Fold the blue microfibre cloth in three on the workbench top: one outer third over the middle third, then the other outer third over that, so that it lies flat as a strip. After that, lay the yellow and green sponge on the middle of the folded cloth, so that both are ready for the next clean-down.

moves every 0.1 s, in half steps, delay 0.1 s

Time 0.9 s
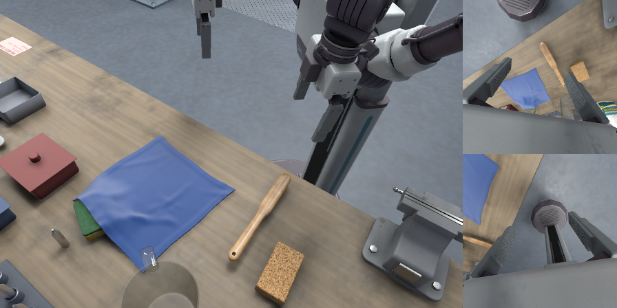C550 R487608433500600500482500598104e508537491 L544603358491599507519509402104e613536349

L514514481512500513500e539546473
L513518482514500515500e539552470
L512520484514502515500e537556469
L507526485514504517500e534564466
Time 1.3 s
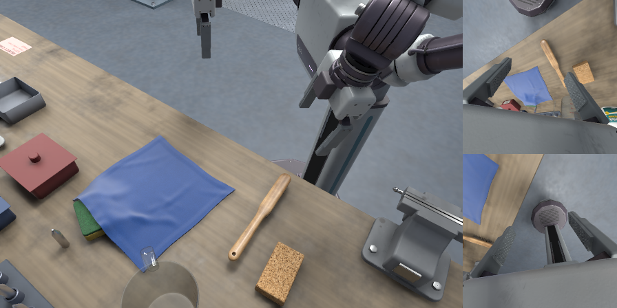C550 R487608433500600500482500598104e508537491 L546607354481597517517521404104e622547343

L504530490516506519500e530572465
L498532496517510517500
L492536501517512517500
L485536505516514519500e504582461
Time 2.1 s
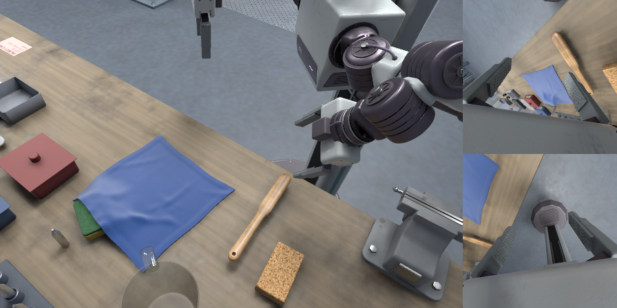C550 R487608433500600500482500598104e508537491 L540622355464582545488544411104e625581328

L457528537507530519500e449568467
L453524542503530518500e438558470
L454518547500532518500e433548474
L454514550497536519500e427534477
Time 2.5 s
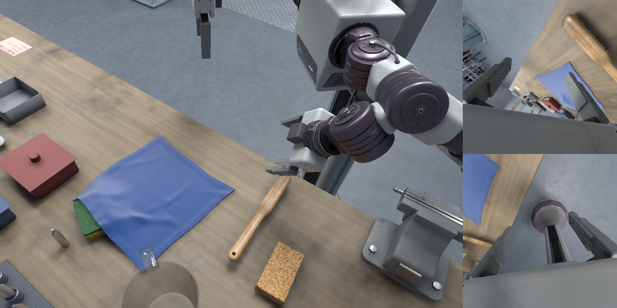C550 R487608433500600500482500598104e508537491 L530628363465575556463543418104e613594321

L455508549494536519500e422524480
L458506546491534516500
L459500544487534515500
L463498542483534514500
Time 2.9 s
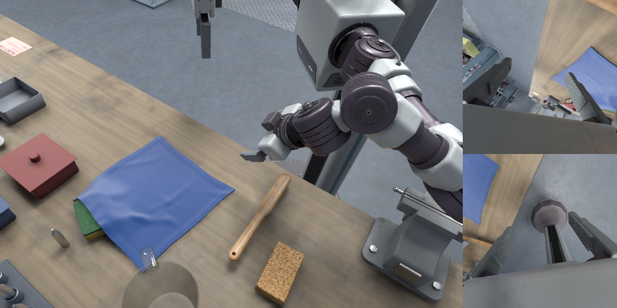C550 R487608433500600500482500598104e508537491 L520629373471575559438532429104e597596318

Re500502494 L467494538481532516500e430474498
L471494530478530516500e442462503
L475490523474530515500e445448505
L477490517473528513500e446444511
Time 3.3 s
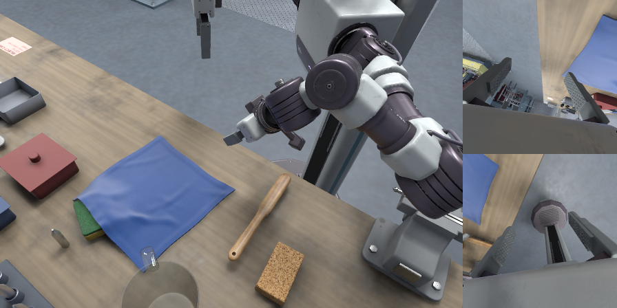C550 R487608433500600500482500598104e508537491 L513628379476581553420515442104e584589318

L481490510472522511500e458444512
L483488501472520511500e468440515
L488484495474518509500e474440517
L489484491474514509500e481444518
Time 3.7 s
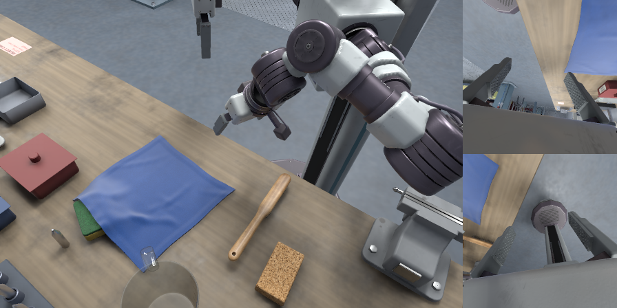C550 R487608433500600500482500598104e508537491 L510626379477589540411498454104e577577321

L491484487474512509500e489444519
L493484483475510507500e493448520
L494482482476508506500e496450520
L497482482479508506500e500454521
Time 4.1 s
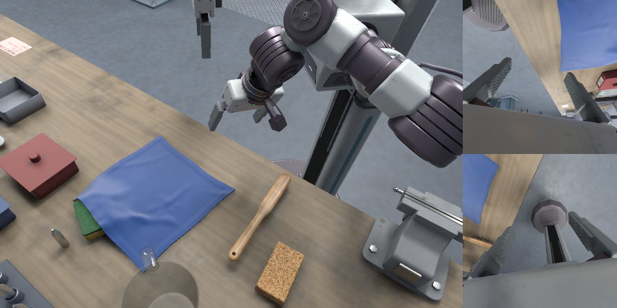C550 R487608433500600500482500598104e508537491 L507622375475594524408485463104e576566325

L499482480480506504500e503460518
L500484482483504504500e503468515
L500486484486502504500e504470514
L502488489490502502500e504478511
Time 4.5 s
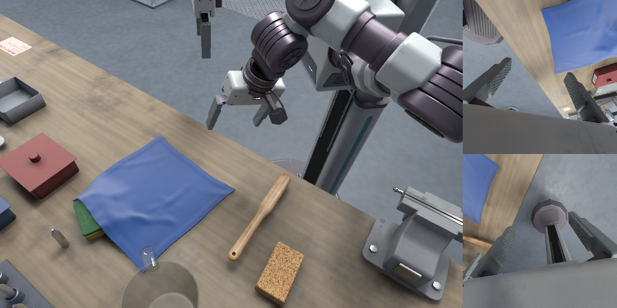C550 R487608433500600500482500598104e508537491 L507620371473595515408479467104e577558328

L502490491492500501500e502482510
L501492496494500500500
hold
hold
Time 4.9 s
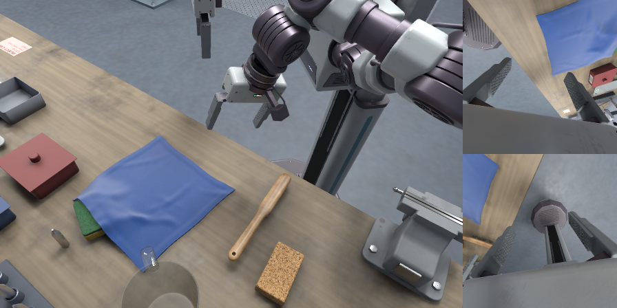C550 R487608433500600500482500598104e508537491 L507619369473596511408477469104e578556330

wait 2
L503498503
L505498504
L506496505
hold
L502498504
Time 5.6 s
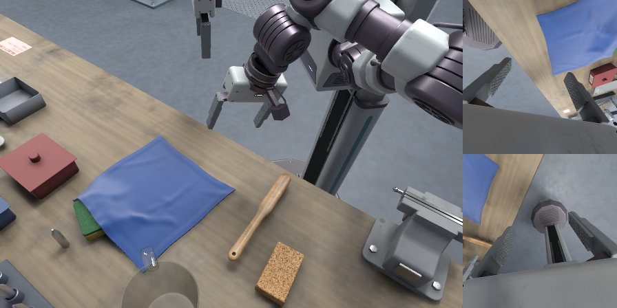C550 R487608433500600500482500598104e508537491 L508618370473596511408477469104e578556330

hold
R500500500499498502486 L502500501500500500486
R487516484495488506500e494506498 L498510496498498496500
R472534465488476511473e490510499 L495524490496494489473
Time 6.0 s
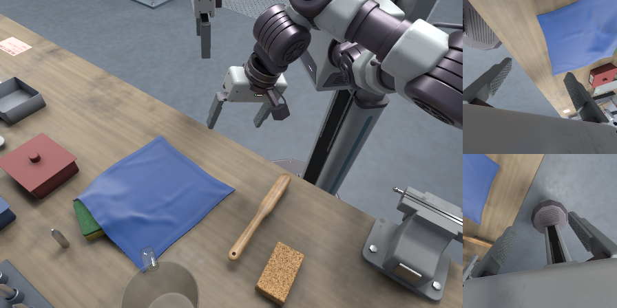C550 R485611431497600498476502597093e508537491 L507620369475596510408479468092e577556330

R460548455486470517500e483518498 L492534488495490485500
R457552452484468518474 L492536488495490485474
R458554448486466519500 L493540486496492486500
R456556446486468519479 L495544485495492488479
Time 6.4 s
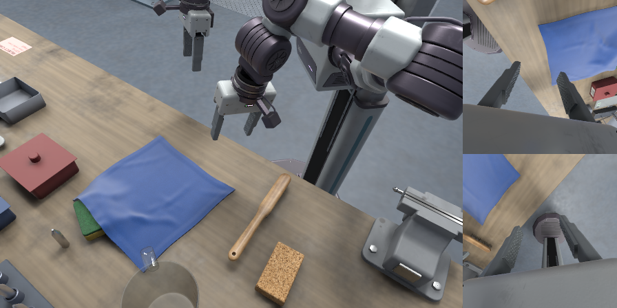C550 R477620421488599487457506590062e503542490 L505627366484598507408488463062e569554332

R455562442486468522500 L494550482495490488500
R452570440488468524484 L494554482495490488484
R450576441489472522500e473552466 L493560483495492488500e458512509
R452578443490476521493 L493564483495494490493e459514507
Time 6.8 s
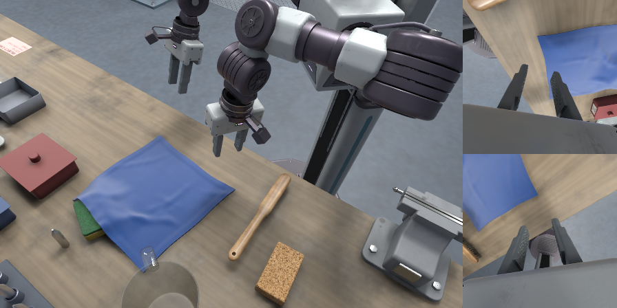C550 R467635409478595476437505578041e497552484 L504639362493600502410495457041e561557333

R456576446493480518500 L495564485497494492500
R462574452493482515497 L496562486497494492497
R467570458495486512500 L496560489497496495500
R471564467496490510500 L497556492497498497500
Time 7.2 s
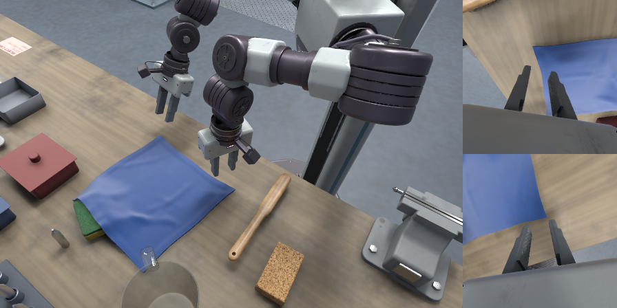C550 R457653397472591469427501568034e493564477 L502655358500600500411500454033e554562333

R484540478 L500534497
R495516493 L503512500
hold
hold
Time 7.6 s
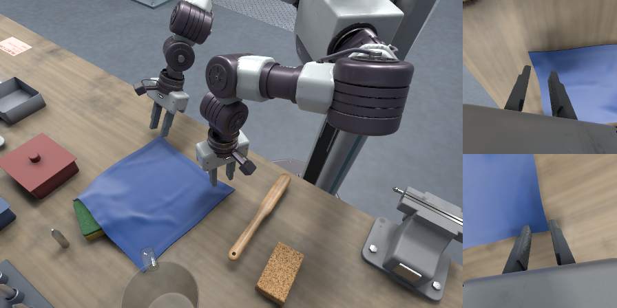C550 R456656395471590468426500567034e492569474 L502658357500600499411499453033e552564332

hold
hold
L500498500
R502498504 L500498500
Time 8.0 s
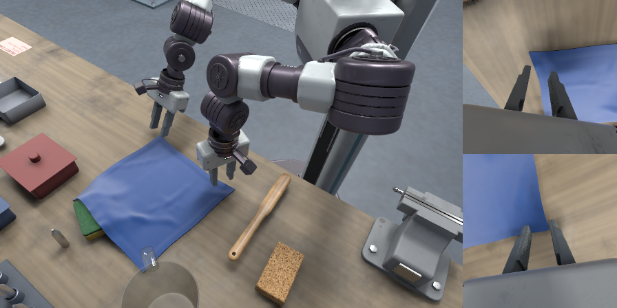C550 R456657395471590468426500567034e492569474 L502658357500600499411499453033e552564332

hold
hold
hold
R496518499 L503518505
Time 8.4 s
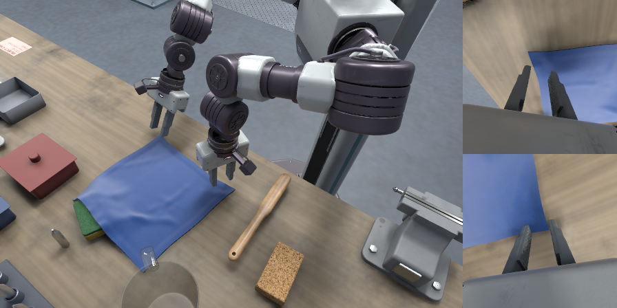C550 R456656395471590468426500567034e492569474 L502658357500600499411499453033e552564332

R490536494 L505536507e485534493
R488542492 L505540504
R490532494 L502532501
R497518497 L503518503
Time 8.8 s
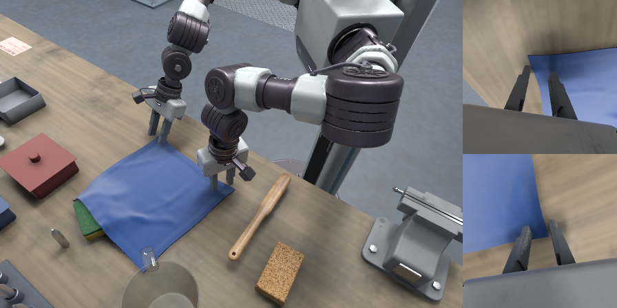C550 R453664393471590468426500567033e492575472 L502665357500600499411500453033e550570331

R503506500499500502489e495520496 L502504504500500500490
R504508498 L497506500
R507510495500500500479 L491508498501500498490
R510508495 L493506496500500500490
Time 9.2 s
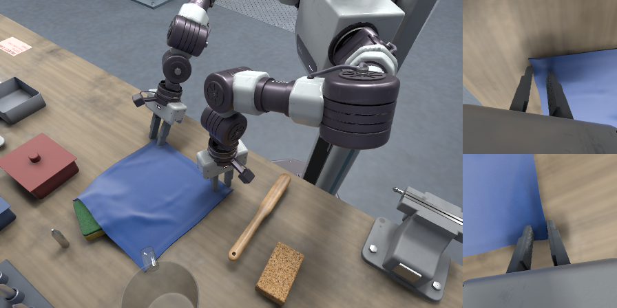C550 R454665392471590467426501567018e491577471 L501666357500600499412500453022e549570331

R510508495503500500491 L493506496500500500490
R508508494503500500495 L491508495500500500492
R508508494 L493508496500500500494
hold
